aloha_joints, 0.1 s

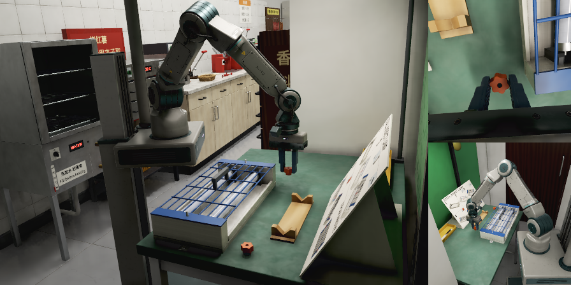R joints 58 46 38 108 -43 41 -59, 487 -246 60, 0 -1 -100, -90 44 -1, 27. Torso joints 570. Base. Camera 360 -1363 485, -9 96 -28, 99 8 -7
[1.015, 0.806, 0.657, 1.882, -0.751, 0.713, -1.028, 0.25, 0.570, 0.000, 0.000, 0.000]

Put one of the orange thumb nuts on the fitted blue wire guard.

[1.147, 0.760, 0.841, 1.910, -0.784, 0.833, -1.421, 0.16, 0.572, 0.000, 0.000, 0.000]
